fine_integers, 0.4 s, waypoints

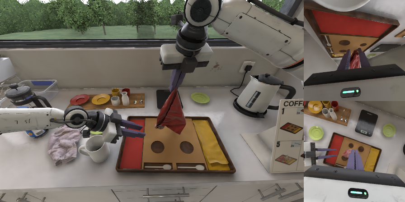R 525 -105 292, 34 4 -94, 13 -99 0, 2. L 483 29 97, 23 -73 -65, 96 30 0, 32. Base. Head -3 39. Camera 156 -5 533, 78 -4 -63, -5 -100 0
52511,-10469,29180,-30658,-1957,-5406,152,48301,2862,9678,14019,18993,-6463,3157,0,0,0,-531,6802

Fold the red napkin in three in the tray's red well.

52510,-10467,29185,-30654,-1975,-5406,18,48290,2869,9700,14044,18990,-6480,3157,8,-6,-2,-537,6804
